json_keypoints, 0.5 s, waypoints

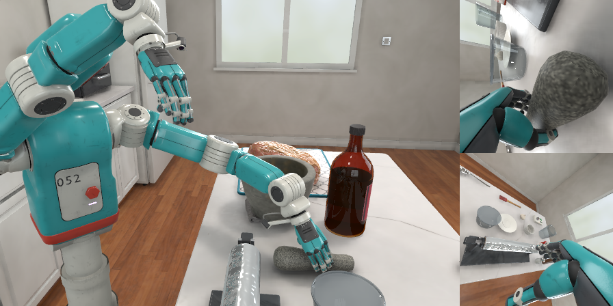R 375 77 372, 0 0 -100, 100 0 0, 63, tips 10 -8 81, 14 69 82, 3 70 83, -8 70 80, -19 69 68. L 457 349 20, 8 38 -92, -90 43 10, 34, tips 10 -8 82, 13 -50 83, 2 -55 82, -9 -57 80, -18 -57 73. Camera 815 -175 500, -72 59 -36, 63 77 0
{"right": {"points": [375.8, 77.1, 491.8, 333.8, 77.0, 371.9, 417.2, 76.8, 371.7], "thumb": [9.8, -7.6, 81.3], "index": [13.9, 69.4, 82.1], "middle": [2.6, 69.7, 82.7], "ring": [-8.3, 70.1, 80.3], "little": [-18.6, 68.6, 67.6]}, "left": {"points": [447.2, 302.7, 130.6, 432.3, 360.5, 22.9, 481.0, 336.9, 17.3], "thumb": [10.0, -8.1, 82.2], "index": [13.4, -50.3, 82.9], "middle": [2.5, -54.7, 82.5], "ring": [-8.7, -56.7, 79.9], "little": [-18.5, -57.3, 72.6]}}

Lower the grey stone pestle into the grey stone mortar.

{"right": {"points": [375.3, 76.6, 491.7, 333.3, 76.5, 371.8, 416.7, 76.4, 371.6]}, "left": {"points": [430.0, 259.3, 137.2, 412.6, 292.6, 21.6, 447.4, 276.1, 18.1], "thumb": [11.3, -23.0, 80.2], "index": [13.9, -39.6, 81.0], "middle": [2.4, -48.6, 81.8], "ring": [-8.0, -53.5, 79.9], "little": [-18.6, -58.9, 72.4]}}
